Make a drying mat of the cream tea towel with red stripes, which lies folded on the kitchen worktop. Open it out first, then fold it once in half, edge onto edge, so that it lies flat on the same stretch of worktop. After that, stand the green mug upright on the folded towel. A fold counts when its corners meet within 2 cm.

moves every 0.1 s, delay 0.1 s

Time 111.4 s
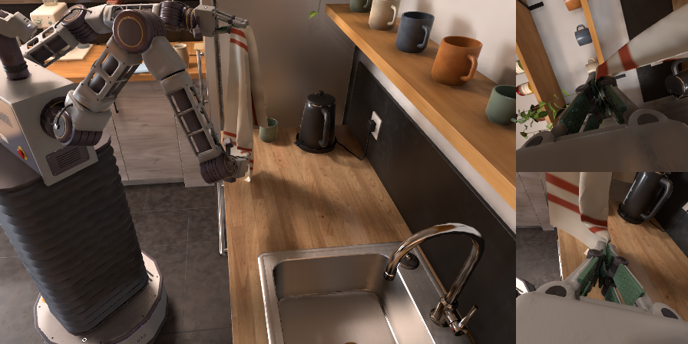C538 R488684499530552580593500464002e422572489 L487585547598507481494600501002e338598597

hold
hold
hold
hold
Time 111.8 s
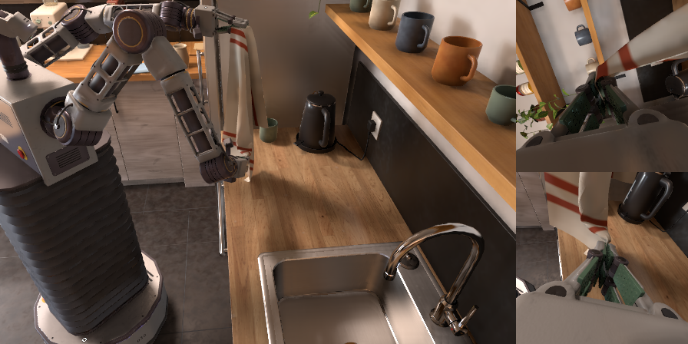C538 R488684499530552580593500464002e422572489 L487585547598507481494600501002e338598597

hold
hold
hold
hold
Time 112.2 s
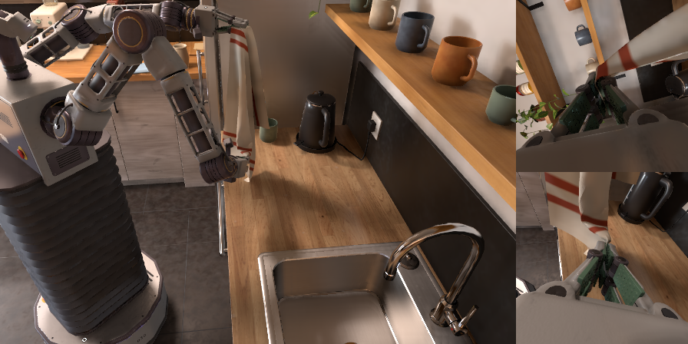C538 R488684499530552580593500464002e422572489 L487585547598507481494600501002e338598597

hold
hold
hold
hold
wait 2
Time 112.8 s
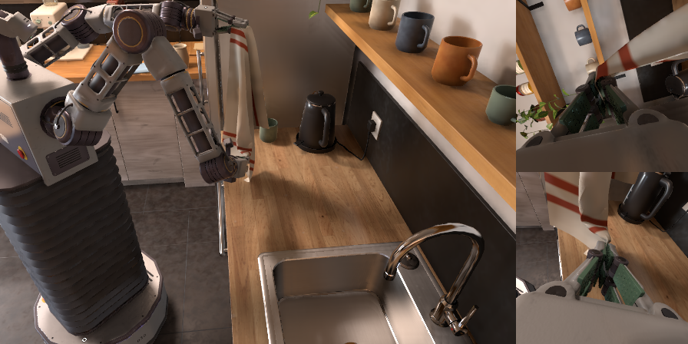C538 R488684499530552580593500464002e422572489 L487585547598507481494600501002e338598597

hold
hold
hold
hold
hold
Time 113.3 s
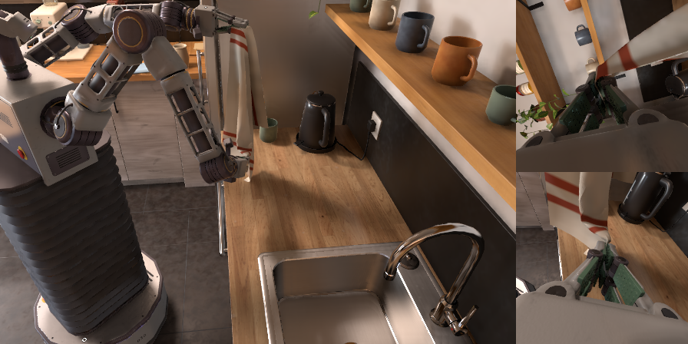C538 R488684499530552580593500464002e422572489 L487585547598507481494600501002e338598597

hold
hold
hold
hold
